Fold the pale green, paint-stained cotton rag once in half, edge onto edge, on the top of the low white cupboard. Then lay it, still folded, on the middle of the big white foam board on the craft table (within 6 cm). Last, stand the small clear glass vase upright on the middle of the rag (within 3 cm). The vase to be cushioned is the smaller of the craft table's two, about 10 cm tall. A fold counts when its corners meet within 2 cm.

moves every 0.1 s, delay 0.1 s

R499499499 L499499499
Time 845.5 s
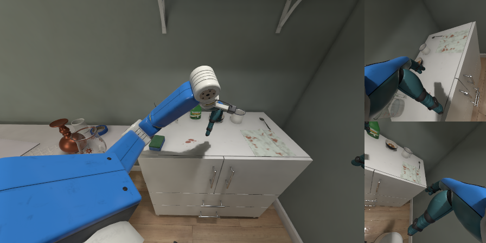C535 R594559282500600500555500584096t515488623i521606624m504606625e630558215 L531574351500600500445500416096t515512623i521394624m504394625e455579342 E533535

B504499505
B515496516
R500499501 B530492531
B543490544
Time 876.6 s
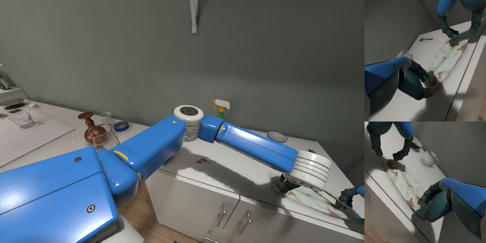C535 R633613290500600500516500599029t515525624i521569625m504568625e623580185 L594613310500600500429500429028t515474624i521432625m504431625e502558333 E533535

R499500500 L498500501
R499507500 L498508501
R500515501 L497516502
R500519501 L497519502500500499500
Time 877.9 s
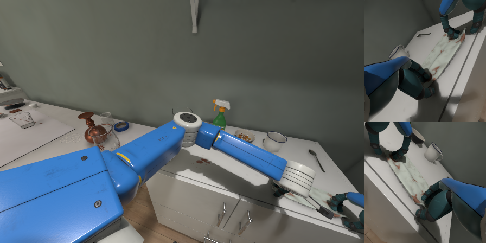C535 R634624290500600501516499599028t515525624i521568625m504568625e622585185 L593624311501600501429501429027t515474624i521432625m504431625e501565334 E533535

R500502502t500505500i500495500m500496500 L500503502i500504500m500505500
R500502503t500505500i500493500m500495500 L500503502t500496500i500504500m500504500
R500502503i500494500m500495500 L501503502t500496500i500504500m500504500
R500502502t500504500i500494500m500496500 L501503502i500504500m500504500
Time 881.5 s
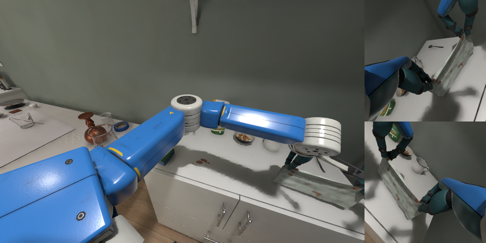C535 R638595299500600500516500599000t514538625i521550626m504551625e627574198 L598595319500600500429500429000t516462625i522448626m505449625e501548334 E533535

R490453501 L490455502
R475457504502501499500 L476458505502501498500
R460466506505502499500 L461466509503502497500
R450477508506502498500 L451478512504503496500e455492520
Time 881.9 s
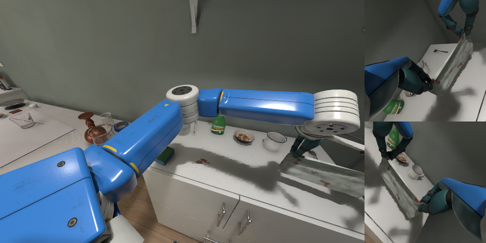C535 R633578300500600501516499599000t514538625i521550626m503551625e628567202 L594578320502600501429502430000t516462625i522448626m505449625e497541336 E533535

R446485508506502498500 L447486513504503495500e449495519
R444490509507503499500 L446490513504503495500
R444492509507503499500 L446492513504502495500
R445493508507502499500 L446493512505502495500
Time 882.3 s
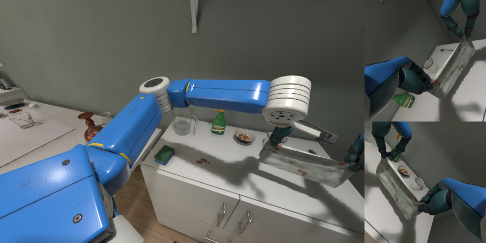C535 R613571303503599510520489597000t514538625i521550626m503551625e629567206 L574571326509599507426512433000t516462625i522448626m505449625e476538344 E533535

R445492508507502499500 L447493512505503496500
R446492508506502499500 L448492512504503496500
R449493507506502499500 L451493512503502496500e437498493
R460494506505502499500 L461495509503502497500e449496490
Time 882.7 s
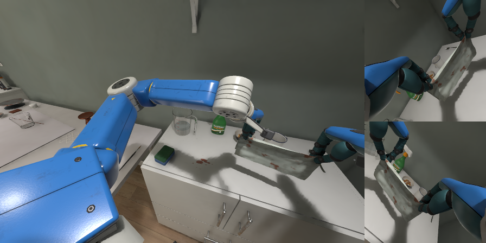C535 R593569307505598519523481595000t514538625i521550626m503551626e628567218 L555569330516598513425521437000t516462625i522448626m505449625e450539345 E533535

R471496504503502499500 L473496506
R485497501 L487497503501501500500
R496499499501500500500
L501498499500500500500
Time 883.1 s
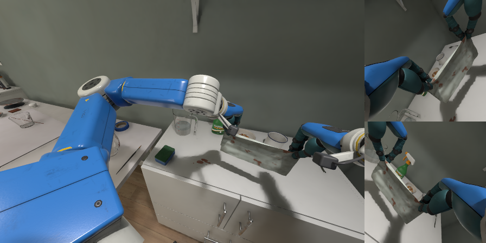C535 R579567309507597524525475593000t514538625i521550626m503551626e627565228 L541567334520597516425526439000t516462625i522448626m505449625e435538342 E533535

hold
hold
E505499
E527497
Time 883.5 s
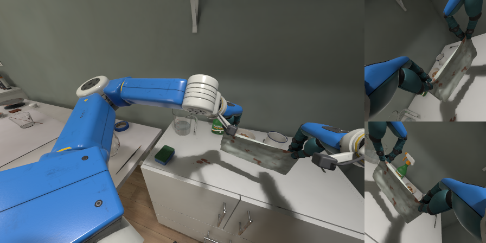C535 R579567309507597525525474593000t514538625i521550626m503551626e627566228 L541567334520597516425526439000t516462625i522448626m505449625e434538342 E533535

E559493
E590489
E609486
E609486
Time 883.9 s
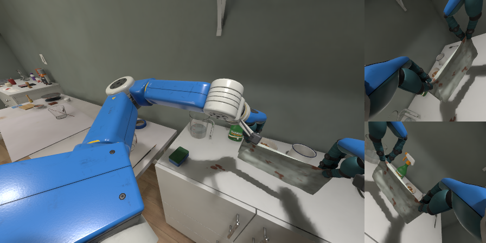C533 R593567292512597523543474587000t514538625i521550626m503551626e624566203 L560567324523597512414526455000t516462625i522448626m505449625e457538352 E544533

E588489
E555493
hold
hold
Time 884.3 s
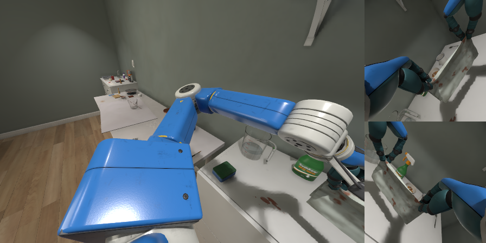C531 R610568253519597517572474565000t514538625i521550626m503551626e606567158 L591568294526597502404526490000t516462625i522448626m505449625e506539358 E566530

hold
hold
hold
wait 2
B494504503
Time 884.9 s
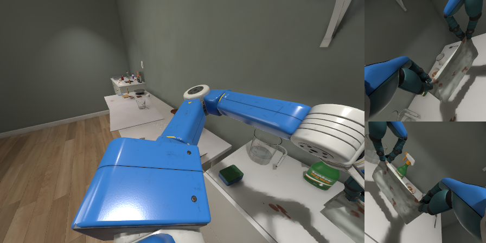C530 R611568246520597516575474560000t514538625i521550626m503551626e601567152 L595568288526597501403526496000t516462625i522448626m505449625e514540357 E569530

B485510509
R495497501 B475517514
B467524519
B458529524
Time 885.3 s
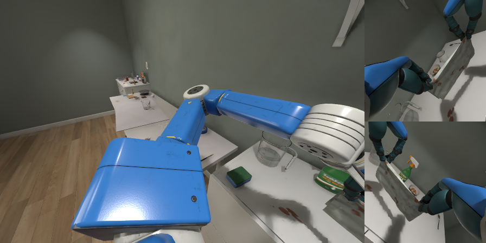C530 R610569247520597516576474560000t514538625i521550626m503551626e601567152 L594569289525597501403525496000t516462625i522448626m505449625e515540358 E569530

B452533527
B447535530
R498498499 B446536531
B445536531
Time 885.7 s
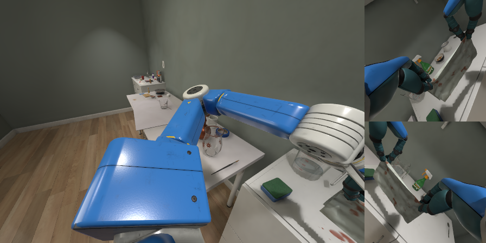C530 R611568246520597516575474560000t514538625i521550626m503551626e604567150 L595568289526597501403526496000t516462625i522448626m505449625e518540356 E569530

B447535530
B451532528
B457529525
B463525521
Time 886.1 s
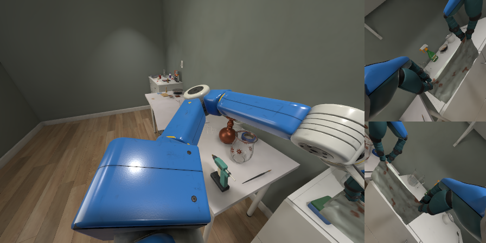C530 R611568246521597516575474560000t514538625i521550626m503551626e603567151 L595568288526597500404526496000t516462625i522448626m505449625e515540357 E569530

B472519516
B482512511
hold
B499503501
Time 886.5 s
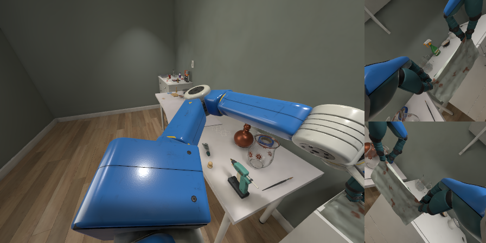C530 R612568246521597516575474560000t514538625i521550626m503551626e603567150 L596568288526596500404526496000t516462625i522448626m505449625e516540356 E569530

B501507500
B500513500
B500518500
B500524500
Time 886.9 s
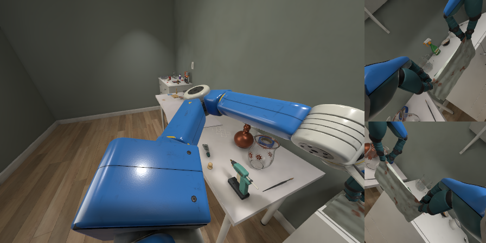C530 R611569247520597517576474560000t514538625i521550626m503551626e601568153 L595569289525597501403525496000t516462625i522448626m505449625e513540358 E569530

B500530500
B500535500
B500539500
B500543501
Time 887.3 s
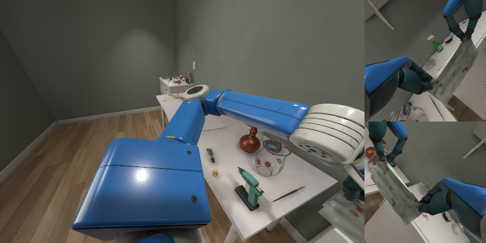C530 R611568247520597516575474560000t514538625i521550626m503551626e601567153 L595568289526597501403526496000t516462625i522448626m505449625e513540359 E569530

B500547501
B500552501
L498499502 B500556501
B500559501
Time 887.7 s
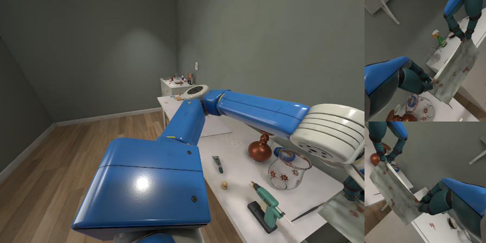C530 R611568247520597516575474560000t514538625i521550626m503551626e602567151 L595568289526597501403526496000t516462625i522448626m505449625e514540356 E569530

B500563500
B500566500
B500568501
B500571501
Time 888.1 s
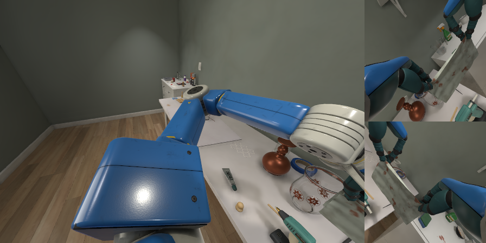C530 R611568247520597516575474560000t514538625i521550626m503551626e603567150 L595568289526597501403526496000t516462625i522448626m505449625e515540355 E569530

B500572501
B500574501
B500573501
B500575501
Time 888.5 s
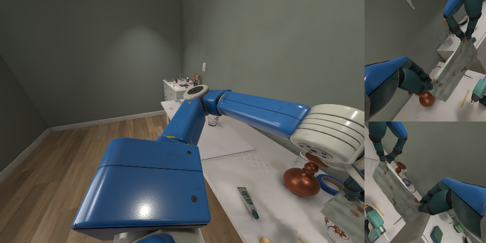C530 R611568246520597516575474560000t514538625i521550626m503551626e603567148 L595568288526597501403526496000t516462625i522448626m505449625e515540354 E569530

B500576501
B500575501
B500574501
B500574501
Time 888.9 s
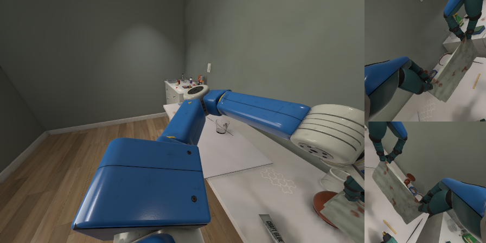C530 R611568246520597516575474560000t514538625i521550626m503551626e603567148 L595568288526597501403526496000t516462625i522448626m505449625e515540354 E569530

B500571501
B500570501
B500567501
B500564501
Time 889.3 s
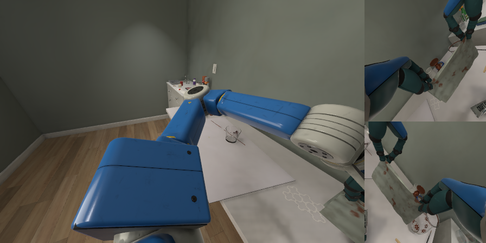C530 R611568246520597516575474560000t514538625i521550626m503551626e603567148 L595568288526597501403526496000t516462625i522448626m505449625e515540354 E569530

B500561501
B500558501
B500554501
B500549501
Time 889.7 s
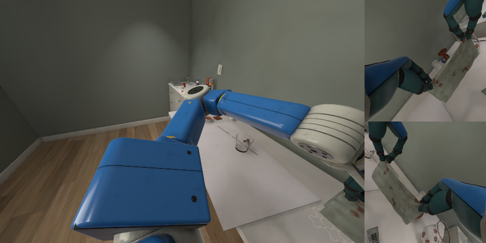C530 R611568246520597516575474560000t514538625i521550626m503551626e603567149 L595568288526597501404526496000t516462625i522448626m505449625e515540354 E569530

B500546501
B500542500
B500536500
B500531501
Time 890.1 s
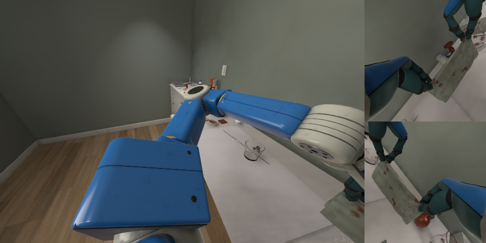C530 R611568246520597516575474560000t514538625i521550626m503551626e603567149 L595568288526597500404526496000t516462625i522448626m505449625e515540355 E569530

B500526501
B500520500
B500515500
B500510500
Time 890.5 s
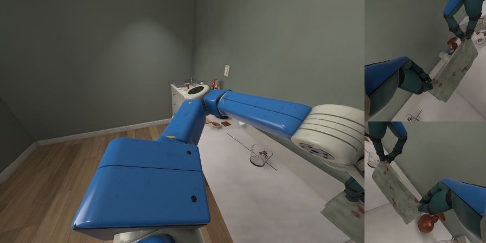C530 R611568246520597516575474560000t514538625i521550626m503551626e602567150 L595568288526597500404526496000t516462625i522448626m505449625e515540355 E569530

hold
B499504500
B499510499
B499519497
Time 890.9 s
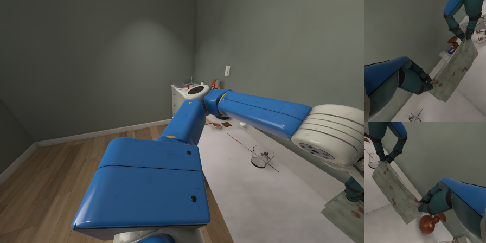C530 R611568246520597516576474560000t514538625i521550626m503551626e601567151 L595568288526597501403526496000t516462625i522448626m505449625e514540357 E569530

B499528496
B498536495
B498543494
B498549493
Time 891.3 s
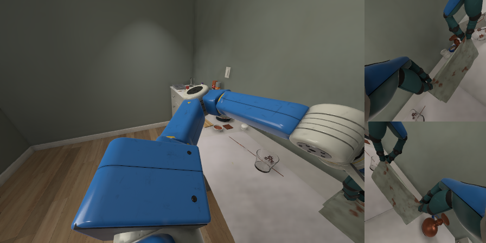C530 R611569247520597516576474560000t514538625i521550626m503551626e602567152 L595569289526597501403526496000t516462625i522448626m505449625e513540357 E569530

B498555492
B497560491
B497564491
B497567491
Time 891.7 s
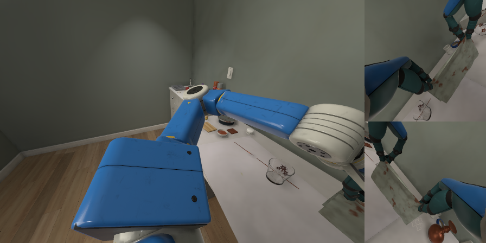C530 R611568247520597516575474560000t514538625i521550626m503551626e603567151 L595569289526597501403526496000t516462625i522448626m505449625e514540356 E569530

B497570490
B496571490
B496571490
B497571490
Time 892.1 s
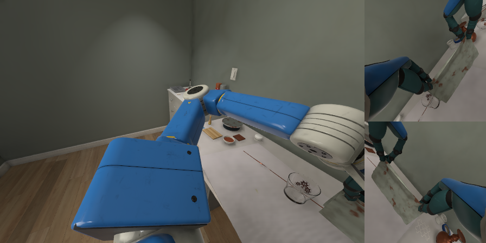C530 R611568246520597516575474560000t514538625i521550626m503551626e603567149 L595569289526597501403526496000t516462625i522448626m505449625e515540354 E569530

B497569490
B497566491
B497562491
B498557492
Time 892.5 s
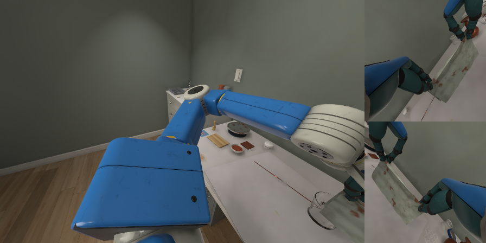C530 R611568246520597516575474560000t514538625i521550626m503551626e603567149 L595568288526597501403526496000t516462625i522448626m505449625e515540354 E569530

B498551493
B498545494
B498539495
B498531496
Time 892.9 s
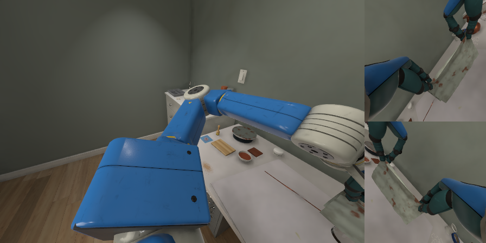C530 R611568246520597516575474560000t514538625i521550626m503551626e602567151 L595568288526597500404526496000t516462625i522448626m505449625e514540356 E569530

B499523496
B499515498
hold
hold
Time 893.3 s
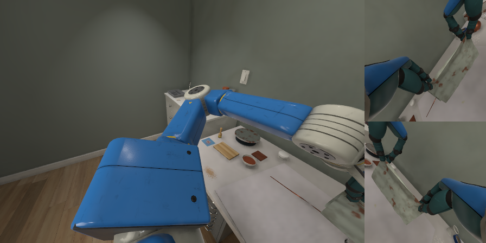C530 R611568245520597516575474560000t514538625i521550626m503551626e602567149 L595568288526597500404526496000t516462625i522448626m505449625e515540355 E569530

hold
hold
hold
hold
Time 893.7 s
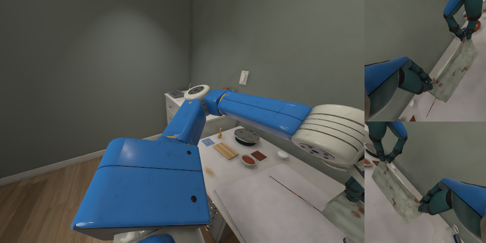C530 R611568246520597516576474560000t514538625i521550626m503551626e601568152 L595568288526597501403526496000t516462625i522448626m505449625e514540358 E569530

hold
hold
hold
E499500
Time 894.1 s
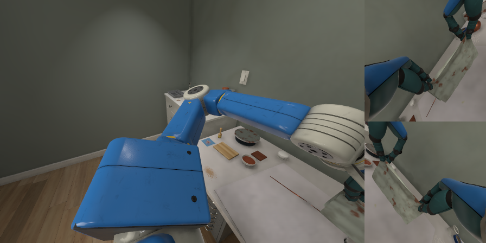C530 R611568246520597516575474560000t514538625i521550626m503551626e602567152 L595568288526597501403526496000t516462625i522448626m505449625e514540357 E569530

E486503
E461510
E429519
E397527
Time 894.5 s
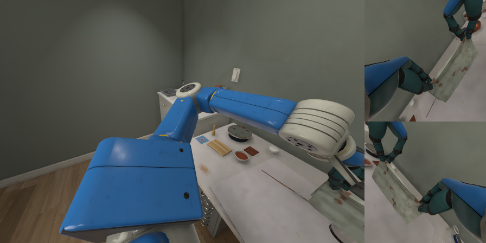C531 R609568256519597518570474567000t514538625i521550626m503551626e608567161 L589568297526597503404526487000t516462625i522448626m505449625e502539358 E564531

E371533
E355537
E350539
E359537
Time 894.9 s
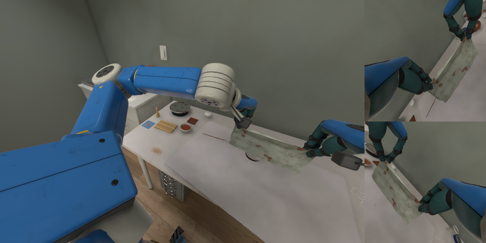C540 R578565310507597525525474593000t514538625i521550626m503551626e627564229 L541565335520597516425526439000t516462625i522448626m505449625e434536342 E533539

E378532
E406525
E441515
hold
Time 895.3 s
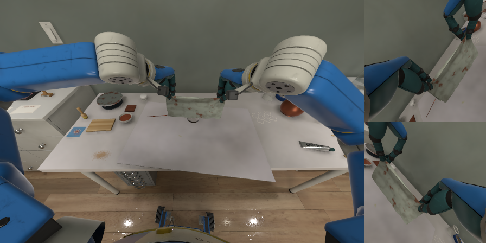C547 R533562339495597525479474594000t514538625i521550626m503551626e613561289 L488562343511597523461526412000t516462625i522448626m505449625e390534301 E506546

hold
hold
hold
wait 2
R501506507499500500500 L501506507499500500500
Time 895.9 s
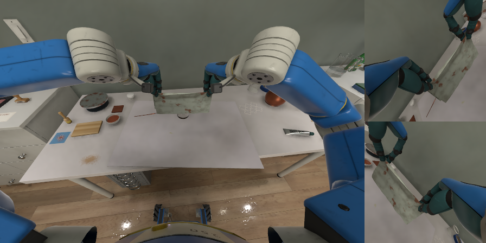C548 R521562342492597525470474592000t514538625i521550626m503551626e606561301 L476562342508597524470526408000t516462625i522448626m505449625e383533290 E500548

R501515517498500499500 L501515517498501501500
R502526528496500499500 L502526529496502502500
R502532535495499499500 L502532536495502502500
R502536539495499498500 L503535540495502502500
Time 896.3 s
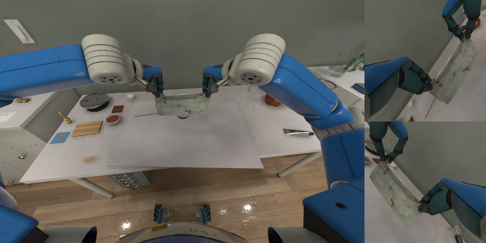C548 R522568349493597522470477593000t514538625i521550626m503551626e606564301 L476568349507597521469522408000t516462625i522448626m505449625e385537293 E500548

R503536539495499498500 L503536540496502502500
R503537538495499498500 L503537539496502502500
R503537536495500498500 L502537536495502502500e516518515
R502536531496500499500 L501536531495501501500e517514514
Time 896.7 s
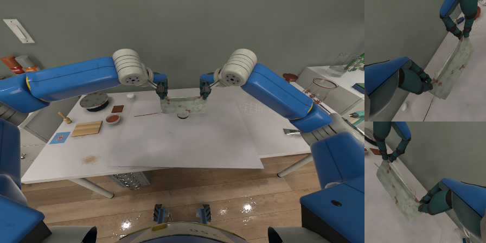C548 R522583365496599513468486594000t514538625i521550626m503551626e602570301 L478583365505599514466515407000t516462625i522448626m505449625e391546300 E500548

R501534524496500499500 L501534525496500501500
R501534518496500499500 L501533518497500502500
R501534514497500498500 L500534514497500502500
R501534511497500498500 L500534511497500501500
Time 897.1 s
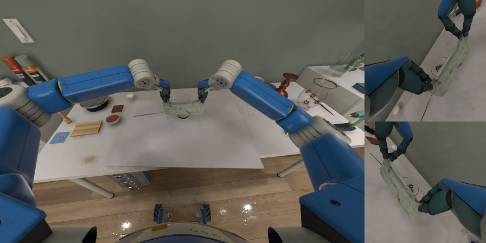C548 R523596375497600507468492594000t514538625i521550626m503551626e598575302 L478596375503600507465508407000t516462625i522448626m505449625e397551305 E500548

R500532509497500499500 L500532509496500501500
R500527505497500499500 L500527505497500501500
R500522500 L500522501498500501500
R501518496499500499500 L500519495
